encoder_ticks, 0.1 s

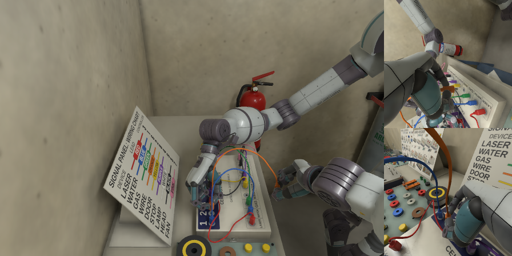R joints 54 12 -43 89 57 -64 20, 685 183 73, -31 48 -82, 82 57 2, 0, tips 23 43 133, 28 72 136, 9 56 78. L joints 80 80 -83 133 103 -32 -91, 497 192 166, 59 -25 -76, 39 92 0, 1, tips 23 -42 133, 27 -71 136, 8 -56 78. Torso joints 529. Base. Camera 703 747 761, 5 -83 -56, -100 -4 -3
2658,2183,1559,3057,2698,1319,2274,0,23,43,133,28,72,136,9,56,78,2961,2962,1102,3561,3222,1683,1014,1,23,-42,133,27,-71,136,8,-56,78,529,0,0,2048

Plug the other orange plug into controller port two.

2653,2183,1558,3052,2697,1327,2266,0,26,62,124,31,53,125,9,56,78,2962,2962,1103,3560,3223,1683,1014,0,24,-51,129,28,-63,132,8,-56,78,529,0,0,2048
